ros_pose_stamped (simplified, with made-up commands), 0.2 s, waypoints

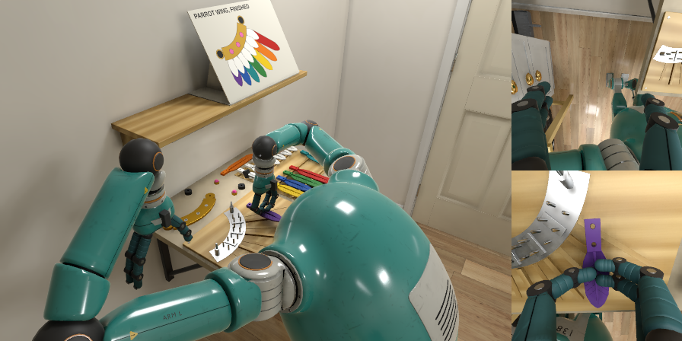R 343 -151 46, 1 1 -100, -3 -100 -1, 0, tips 0 -9 130, 12 6 131, -12 6 131. L 300 288 235, 0 0 -100, 0 -100 0, 126, tips 0 75 145, 12 -74 147, -12 -74 147. Base. Camera -172 605 774, 50 -69 -53, -82 -58 -2
right_pose: {position: {x: 0.3430, y: -0.1510, z: 0.0458}, orientation: {x: -1.000, y: 0.015, z: -0.003, w: 0.006}}
right_gripper: {position: 0.0000}
right_thumb: {thumb_x: 0.0000, thumb_y: -0.0093, thumb_z: 0.1296}
right_index: {index_x: 0.0115, index_y: 0.0056, index_z: 0.1308}
right_middle: {middle_x: -0.0115, middle_y: 0.0056, middle_z: 0.1308}
left_pose: {position: {x: 0.2996, y: 0.2884, z: 0.2350}, orientation: {x: -1.000, y: -0.001, z: -0.001, w: 0.000}}
left_gripper: {position: 0.1261}
left_thumb: {thumb_x: 0.0000, thumb_y: 0.0751, thumb_z: 0.1454}
left_index: {index_x: 0.0115, index_y: -0.0741, index_z: 0.1465}
left_middle: {middle_x: -0.0115, middle_y: -0.0741, middle_z: 0.1465}
base: {forward: 0.0000, left: 0.0000, turn_left: 0.000}

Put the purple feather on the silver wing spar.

right_pose: {position: {x: 0.3305, y: -0.0987, z: 0.0458}, orientation: {x: -1.000, y: 0.018, z: -0.014, w: 0.002}}
right_thumb: {thumb_x: 0.0000, thumb_y: -0.0022, thumb_z: 0.1246}
right_index: {index_x: 0.0115, index_y: -0.0001, index_z: 0.1276}
right_middle: {middle_x: -0.0115, middle_y: -0.0002, middle_z: 0.1277}
left_pose: {position: {x: 0.2991, y: 0.2879, z: 0.2354}, orientation: {x: -1.000, y: -0.001, z: 0.000, w: 0.000}}
base: {forward: -0.0006, left: -0.0001, turn_left: 0.000}
